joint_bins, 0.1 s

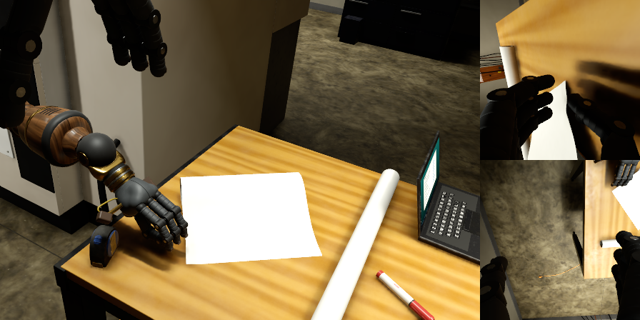R joints 107 -23 3 7 -109 -65, 678 41 516, 0 0 -100, 0 100 0, 126, tips 0 -75 145, 23 74 147, 0 74 147, -23 74 147. L joints -10 17 104 14 -40 0, 567 323 46, 80 -2 -60, -59 9 -80, 16, tips 0 18 145, 23 -16 147, 0 -16 147, -23 -16 147. Torso joints 941. Camera 957 -217 672, -36 76 -54, 88 47 9

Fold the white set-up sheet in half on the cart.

132 128 120 130 132 128 255 128 128 128 128 128 128 128 128 128 128 128 128 128 128 129 128 128 128 33 128 128 128 128 128 128 128 128 128 128 128 128 128
